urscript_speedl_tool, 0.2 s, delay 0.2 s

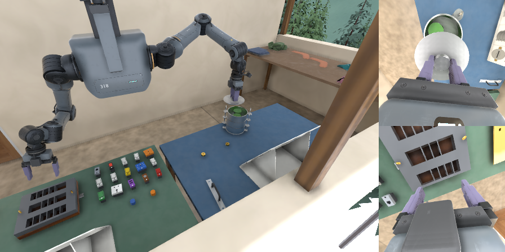R -695 685 557, -11 97 -22, -93 -18 -32, 94. L 267 572 1049, 1 100 0, 19 0 -98, 38. Base. Camera 835, -2 60 80, 100 3 0

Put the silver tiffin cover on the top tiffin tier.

speedl(in_tool([0.000, 0.000, 0.000, 0.00, 0.00, 0.00]), a=5) # right
rq_move(0) # right
speedl(in_tool([0.002, 0.001, 0.041, 0.01, -0.01, -0.09]), a=5) # left
rq_move(255) # left
set_base([0.000, 0.000, 0.00])
